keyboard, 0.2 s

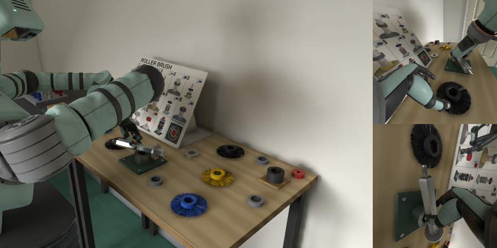R -166 483 937, 45 73 -52, 37 37 85, 9, tips 14 24 104, 12 54 105, 6 37 56. L -254 467 1100, -8 77 -64, -99 0 12, 41, tips 13 -3 104, 13 -76 105, 5 -37 62. Base. Camera 537, 0 39 92, 100 0 0

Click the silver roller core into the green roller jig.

R> r8 s1 x9 index 0 1 1
